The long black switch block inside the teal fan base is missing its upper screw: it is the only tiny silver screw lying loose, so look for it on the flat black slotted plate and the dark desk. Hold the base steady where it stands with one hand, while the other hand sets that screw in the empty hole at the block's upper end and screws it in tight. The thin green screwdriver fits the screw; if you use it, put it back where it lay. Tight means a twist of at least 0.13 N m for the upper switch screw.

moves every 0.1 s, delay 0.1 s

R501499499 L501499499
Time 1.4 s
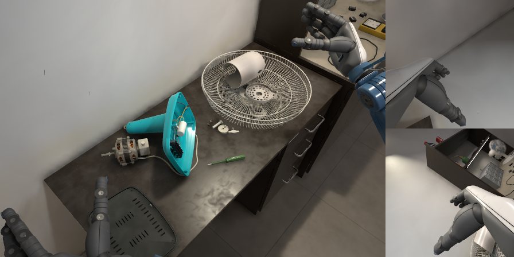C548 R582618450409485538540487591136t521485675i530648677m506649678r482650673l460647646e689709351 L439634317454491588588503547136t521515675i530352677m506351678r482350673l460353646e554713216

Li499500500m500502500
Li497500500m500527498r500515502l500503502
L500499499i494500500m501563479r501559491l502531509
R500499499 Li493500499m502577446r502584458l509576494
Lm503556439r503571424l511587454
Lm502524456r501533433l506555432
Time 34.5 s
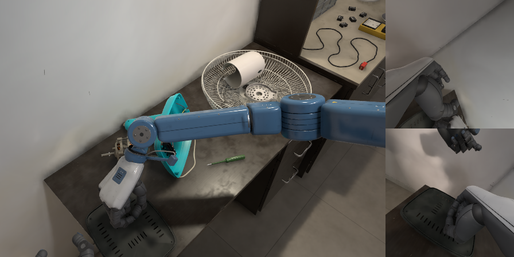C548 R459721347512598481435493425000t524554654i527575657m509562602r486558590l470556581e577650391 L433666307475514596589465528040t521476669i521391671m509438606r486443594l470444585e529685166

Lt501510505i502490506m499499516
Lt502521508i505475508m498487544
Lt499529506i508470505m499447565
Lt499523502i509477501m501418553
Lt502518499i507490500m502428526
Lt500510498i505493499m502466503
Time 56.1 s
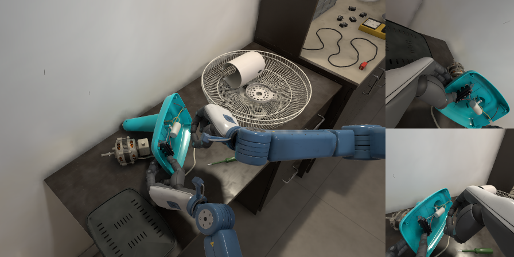C548 R502690405446582520502478597000t524554654i527575657m509562601r486558590l470556581e635687398 L480710392488517598593467517017t522451675i533414677m509413677r486439580l468441572e544712233

R475503489500506501500e467501486
R475503489500506500500
R475502490500505500500
R477503490500505500500
R481502495
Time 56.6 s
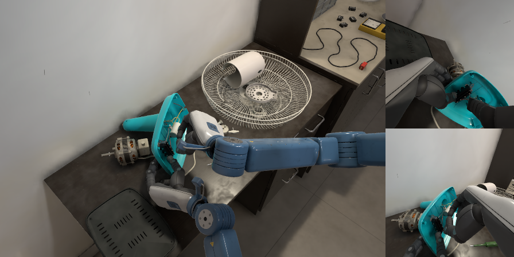C548 R489692400448582524511478597000t524554654i527575657m509562601r486558590l470556581e616687389 L480710392488517598593467517017t522451675i533414677m509413677r486439580l468441572e544712233

R485501500
R489500503
R493500502e494496501
R497500501
hold
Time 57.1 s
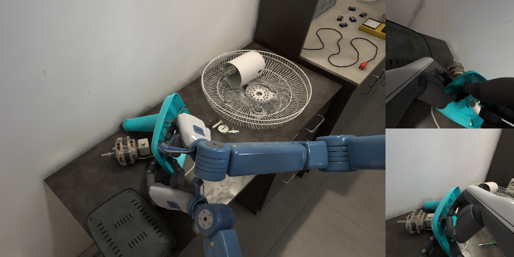C548 R482693400449582525513478597000t524554654i527575657m509562601r486558590l470556581e612686387 L480710392488517598593467517016t522451675i533414677m509413677r486439580l468441572e544712233

hold
hold
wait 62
R500499500
R498499501
R496499502
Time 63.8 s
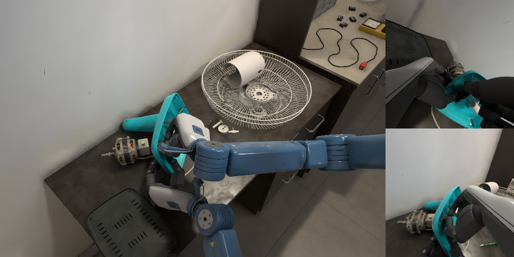C548 R481693400448582525513478597000t524554654i527575657m509562601r486558590l470556581e612686387 L480710392488517598593467517016t522451675i533414677m509413677r486439580l468441572e544712233

R496499501
R498500500
R499500499
hold
hold
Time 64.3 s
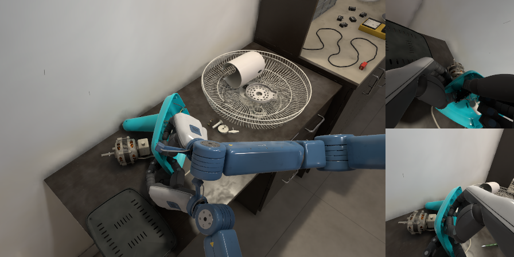C548 R479694401448582525513478597000t524554654i527575657m509562601r486558590l470556581e610685387 L480710392488517598593467517016t522451675i533414677m509413677r486439580l468441572e544712233

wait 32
R500499500
R499499500
R498498500
hold
R500499500
hold
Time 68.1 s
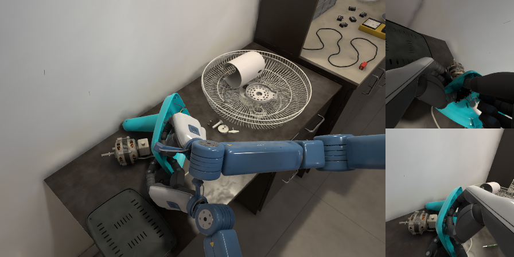C548 R478694401448582525513478597000t524554654i527575657m509562601r486558590l470556581e610685386 L480710392488517598593467517016t522451675i533414677m509413677r486439580l468441572e544712233

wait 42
R500499500
hold
R500499500
hold
hold
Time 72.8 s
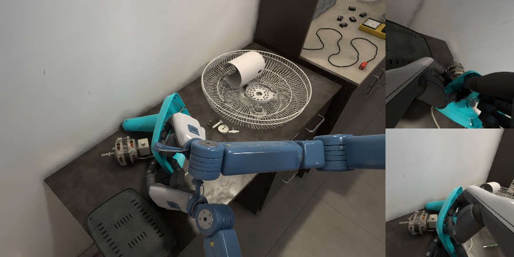C548 R478694401448582525513478597000t524555654i527575657m509562601r486558590l470556581e609685386 L480710392488517598593467517016t522451675i533414677m509413677r486439580l468441572e544712233

hold
hold
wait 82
R502499499
R502498498
R502497498
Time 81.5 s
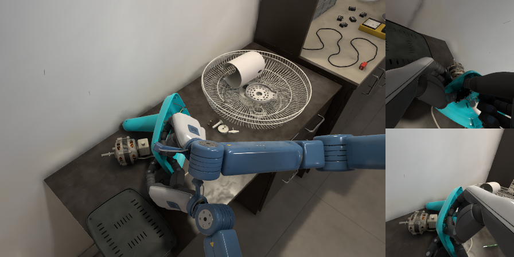C548 R478694401448582525513478597000t524555654i527575657m509562601r486558590l470556581e610685386 L480710392488517598593467517016t522451675i533414677m509413677r486439580l468441572e544712233

hold
hold
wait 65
R502497499
R505496498
R516493496
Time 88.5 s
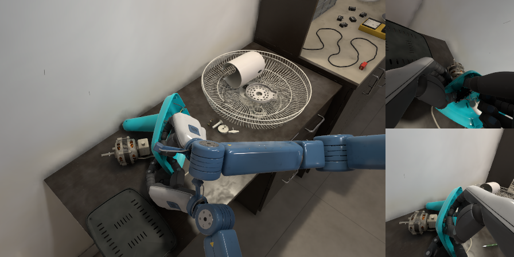C548 R479693400448582525513478597000t524555654i527575657m509562601r486558590l470556581e610685386 L480710392488517598593467517016t522451675i533414677m509413677r486439580l468441572e544712233

R525490495500498501500e519503509
R524490497498492501500e528501517
R518493500496486501500
R513495503495483501500
R510495503495482501500
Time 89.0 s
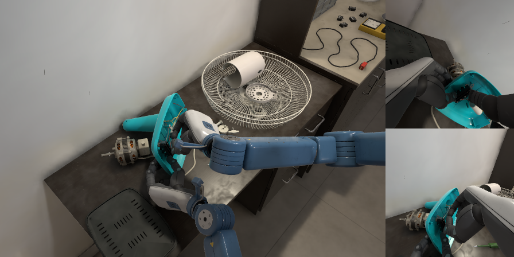C548 R489689398444582515500482598000t524555654i527575657m509562601r486558590l470556581e624686394 L480710392488517598593467517016t522451675i533414677m509413677r486439580l468441572e544712233

R509494503495481501500e534492524
R508495503495481502500e534489524
R507495504495482502500e532488522
R507495504495482502500e530487521
R507495503495482502500e529485521
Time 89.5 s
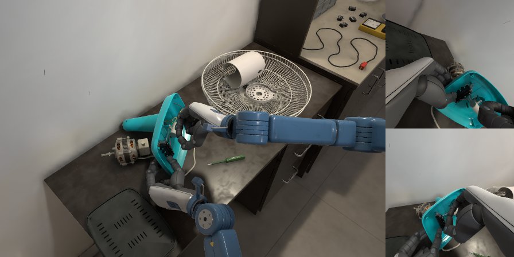C548 R492688399442581492471489595000t524555654i527575657m509562601r486558590l470556581e638682404 L480710392488517598593467517016t522451675i533414677m509413677r486439580l468441572e544712233

R507495503495482502500e528483521
R506494504496482502500
R506494504495482502500
R506495504495482502500
R506495504495482502500
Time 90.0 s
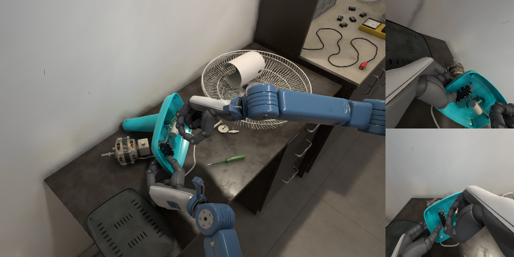C548 R495686399447579467442495581000t524555654i527575657m509562601r486558590l470556581e651673415 L480710392488517598593467517016t522451675i533414677m509413677r486439580l468441572e544712233

R505494504495482502500
R505494503495482502500
R505494503495483502500e505477516
R505495503495483502500
R504495503495483502500
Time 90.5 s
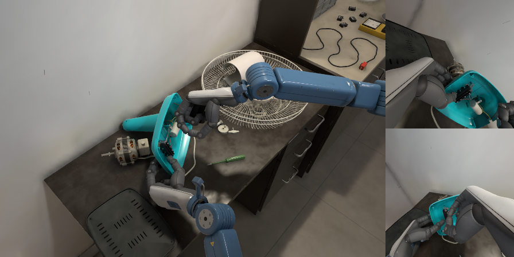C548 R498684400462573444417499556000t524555654i527575657m509562601r486558590l470556581e657660425 L480710392488517598593467517016t522451675i533414677m509413677r486439580l468441572e544712233

R503495503495483502500
R503495503495482502500
R503495502496483502500
R502496501497490501500
hold
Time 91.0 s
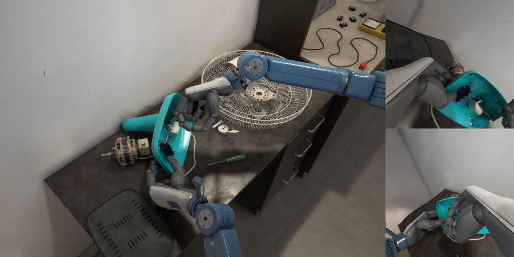C548 R501682401478568430404500530000t524555654i527575657m509562601r486558590l470556581e653658426 L480710392488517598593467517016t522451675i533414677m509413677r486439580l468441572e545712233

hold
hold
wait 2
R499499498
hold
hold
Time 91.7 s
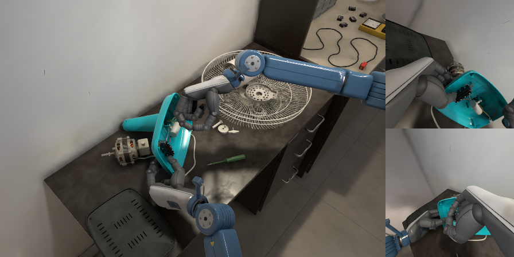C548 R501682401480567428404500527000t524555654i527575657m509562601r486558590l470556581e652658426 L480710392488517598593467517016t522451675i533414677m509413677r486439580l468441572e544712233

hold
hold
hold
R500499498
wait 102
R512505492507499499500
R524511484514499498500
R530513480517499498500e526490506 Lt501493498i500503499l501500500
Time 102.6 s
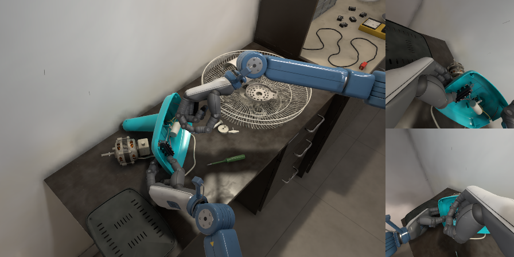C548 R506685398481574435404499526000t524555654i527575657m509562601r486558590l470556581e656657427 L480710392488517598593467517016t522451675i533414677m509413677r486439580l468441572e544712233

R529514481516499498500e523490505 Lt501492498
R526517481516499497500 Lt501490497i500506498m499506498
R524520481516499497500
R520525482516498497500
R517530483516498497500 L499499499
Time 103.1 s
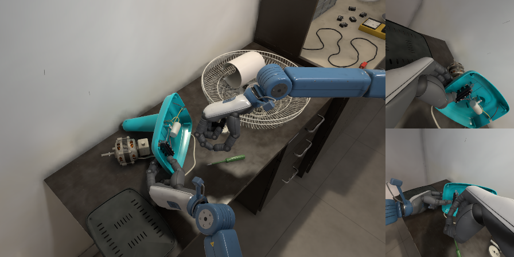C548 R520696390484591460403494524000t524555654i527575657m509562601r486558590l470556581e668654428 L480710392488517598593467517015t522451675i534414677m509414677r486439580l469441572e544712233

R514534483516498497500 Lt501489497
R513537484516499497500 Lt501490498i499505499m500505499
R512538484517499497500 Lt501489497i499506499
R511537484516499497500 Lm500505498
R506531490510499498500
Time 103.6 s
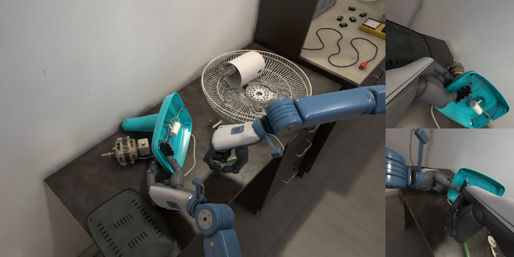C548 R527716384489599489402491520000t524555654i527575657m509562601r486558590l470556581e669663423 L480710392488517598593467517007t522445674i533417677m509417676r486439580l469441572e544712233

R502525496 Lt500493498i499504499m500504499
R500518500
R501512499
R501506499 Lt501494499i500504499m500504499
Li500505499
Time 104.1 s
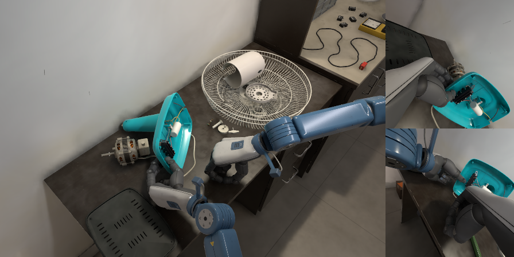C548 R528725384490599491402491519000t524555654i527575657m509562601r486558590l470556581e669667420 L480710392488518598593467518004t522444674i533418677m509418676r486439580l469441572e545712233

hold
Lt500492498m500505499
Li499506498
R500500499
R500502499 Lm499506497
R500503499
R500503499
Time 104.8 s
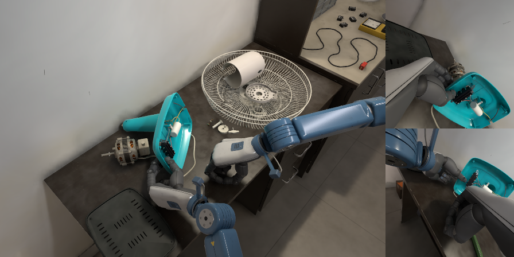C548 R528726384490599491402491519000t524555654i527575657m509562601r486558590l470556581e670667420 L480710392487518598593467518004t522444675i533418677m509419677r486439580l469441572e545712233

hold
hold
R500499499
R500498499
Ri500501500
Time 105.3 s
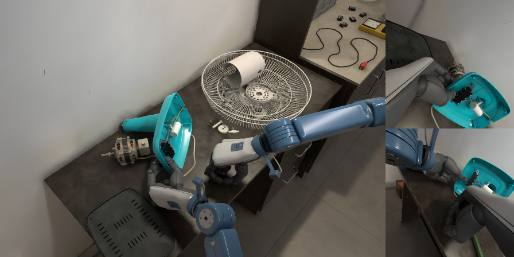C548 R528726384490599491402491519000t524555654i527575656m509562601r486558590l470556581e670667420 L479710392487518598593467518004t522444675i533418677m509419677r486439580l469441572e545712233

Rt500496500i499506500m500500502r500500502l500500501
Rt500492500i499509500m500500503l500500502
Ri499509500m500500503r500500503l500500503
Rt500496501m500500502r500499502
hold
Rt500499501i499501500 Lt501491497m500505498
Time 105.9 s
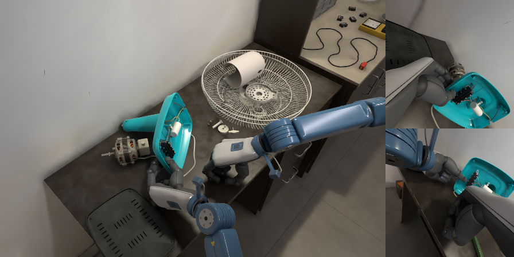C548 R528726384489599491402491519004t524548654i526585656m509562605r486557593l470556584e670667420 L480710392487518598593467518004t522444675i533418677m509419677r486439580l469441572e545712233

hold
Rr499500501
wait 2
R501498501500496500500t500499501
R502498502500491500500e499485510
R501498504500489500500
R501499504500490500500t500501500
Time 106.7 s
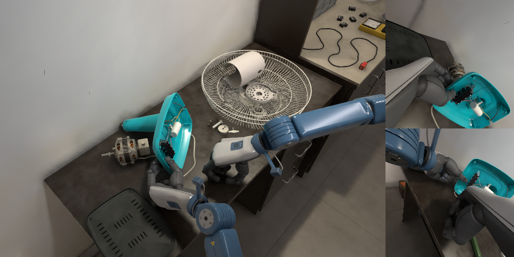C548 R528726384490599491401492513005t524547655i525586656m509562605r486557594l470556584e670664422 L480710392487518598593467518004t522443675i533418677m509419677r486439580l469441572e545712233

R501499502500494500500
hold
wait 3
R500499498
R500500498
R500500498
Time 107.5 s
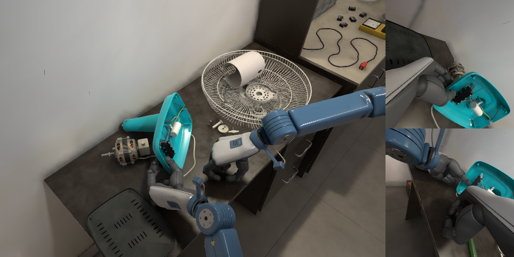C548 R528726385491599490400492504004t525548655i525586656m509562605r486557594l470556584e670661424 L480710392487518598593467518004t522443675i533418677m509419677r486439580l469441572e545712233

R500501498
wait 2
R500500499t500501500i500499500
R500499499t500504500i500495500
hold
Rt500504500i501495500
Rt500503500i501495500
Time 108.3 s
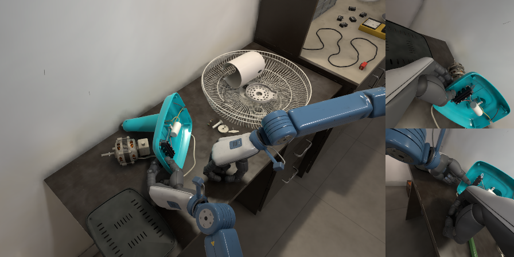C548 R528726385491599490400492504000t524551654i526582657m509562605r486557594l470556584e669661424 L480710392487518598593467518004t522443675i533418677m509419677r486439580l469441572e545712233

Rt500503500i501495500
Rt500503500i500495500
Rt500504500i500496500
R501499499t500504500i500497500
Rt500499500i500499500
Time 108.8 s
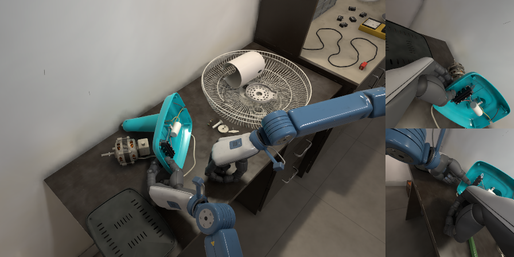C548 R528726385491599490400492504000t524556655i526576657m509561605r486557594l470556584e669661424 L480710392487518598593467518004t522443675i533418677m509419677r486439580l469441572e545712233

Rt500500499i500498499m500500499r500500498l501500499
Rm500500498r500501497l501500498
Rt500502499i500497499m500500497
Rr500501498l500500498
Ri500498499
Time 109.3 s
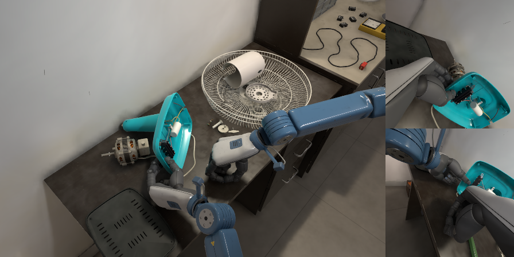C548 R528726385491599490400492504000t524555655i526575657m509561603r486557592l470556583e670661424 L480710392487518598593467518004t522443675i533418677m509419677r486439580l469441572e545712233

Rr500500499
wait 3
Lt502492497
hold
hold
R500499499
R500498499
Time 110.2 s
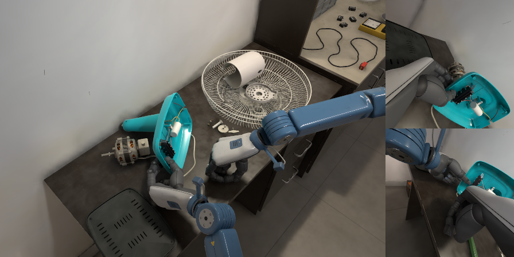C548 R528726385491599490400492504000t524555655i526575657m509562602r486557590l470556582e669661424 L480710392487518598593467518004t523444674i533419677m509419677r486439580l469441572e545712233

hold
R500497499
R500496499
R500495499
R500494499
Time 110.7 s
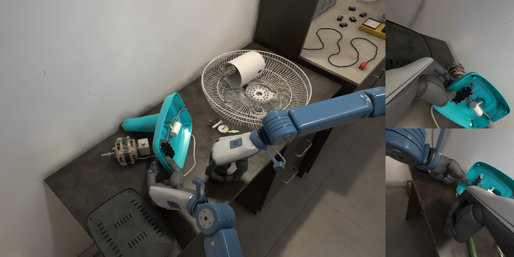C548 R528725385491599490400492504000t524555655i526575657m509561602r486557590l470556582e669660424 L480710392487518598593467518004t523444674i533419677m509419677r486439580l469441572e545712233

R500492499
R500490499
R500489499
hold
R500497499
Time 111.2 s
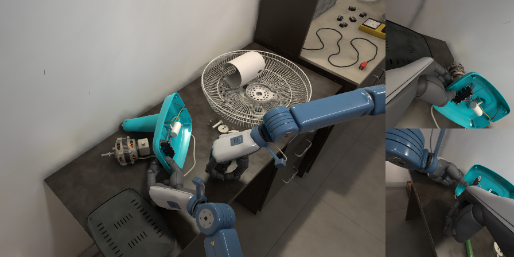C548 R528722385491599490400492504000t524555655i526575657m509561602r486557590l470556582e669659425 L480710392487518598593467518004t523444674i533419677m509419677r486439580l469441572e545712233

hold
hold
R497489502498507502500
R493479505497515504500
R492474506497518505500
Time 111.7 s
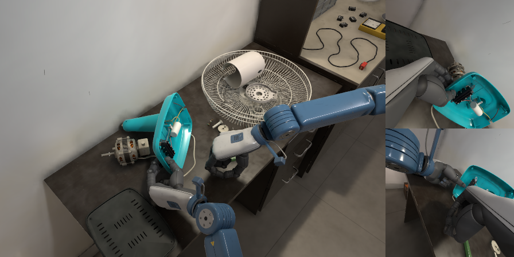C548 R527718386489599489401490511000t524555655i526575657m509562602r486557590l470556582e670660425 L480710392487518598593467518004t523444674i533419677m509419677r486439580l469441572e545712233

R492475505497518504500
R492475506497518504500
R492476505497518504500
R491478504497518504500e488513493
R489481504497518504500e484514492
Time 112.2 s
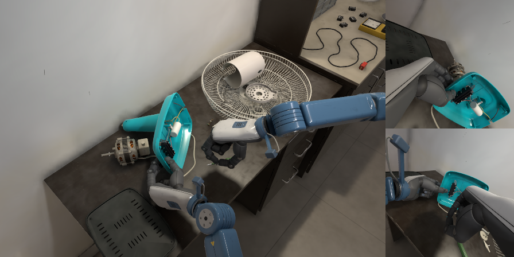C548 R522705389477596487412484544000t524555655i526575657m509561602r486557590l470556582e669666420 L480710392487518598593467518004t523444674i533419677m509419677r486439580l469441572e545712233

R487483504497518504500e481516489
R486484503497519504500e477518487
R486487502497519504500
R485488501498518504500
R484489501498518504500
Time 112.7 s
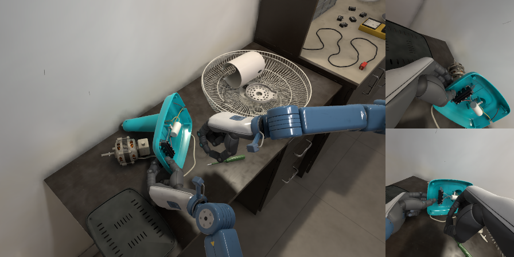C548 R514696392464593491435483574000t524555655i526575657m509561602r486557590l470556582e658676413 L480710392487518598593467518004t523444674i533419677m509419677r486439580l469441572e545712233

R483490502497519504500 Lm499506498
R483490501497519504500
R483490500497518503500e464512483
R483490501498518503500e463509483
R483490502498518504500e463509482
